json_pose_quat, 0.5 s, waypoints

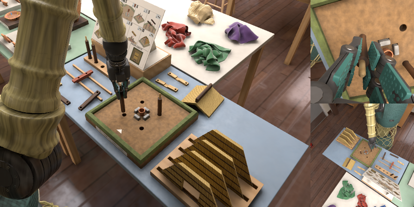R 555 -263 135, 0 1 -100, 49 -87 -1, 14. Base. Camera -173 -583 877, 68 16 -72, 24 -97 0
{"arm": {"position": [0.555, -0.263, 0.135], "rotation": [0.004, -0.967, -0.254, -0.004], "gripper": 0.014}, "base": [0.000, 0.000, 0.000]}

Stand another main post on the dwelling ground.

{"arm": {"position": [0.552, -0.266, 0.127], "rotation": [0.002, -0.967, -0.254, -0.001], "gripper": 0.008}}
